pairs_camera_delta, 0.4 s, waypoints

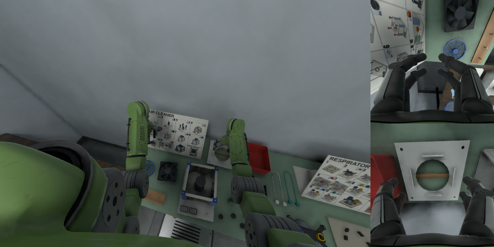R 267 173 866, 1 63 78, -96 -20 17, 126, tips 18 -75 145, 18 70 146, -18 70 146, -18 -70 146. L -213 94 782, 0 62 79, -21 77 -61, 23, tips 19 20 147, 18 -20 146, -18 -20 146, -18 20 146. Base. Head 16 52. Camera 883, 0 -62 -79

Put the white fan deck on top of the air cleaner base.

R: position x=+0 y=+38 z=+51 rotation rx=+0.6 ry=-0.2 rz=+0.2 thumb thumb_x=+0 thumb_y=-8 thumb_z=-3 index index_x=+0 index_y=+13 index_z=-4 middle middle_x=+0 middle_y=+13 middle_z=-4 ring ring_x=+0 ring_y=-13 ring_z=-4 | L: position x=+0 y=+0 z=+0 grip=-1 thumb thumb_x=+0 thumb_y=+0 thumb_z=-1 index index_x=+0 index_y=+0 index_z=+0 middle middle_x=+0 middle_y=+0 middle_z=+0 ring ring_x=+0 ring_y=+0 ring_z=+0 | base forward=+0 left=+0 turn_left=+0.0 | head pan=-0.2 tilt=+0.0
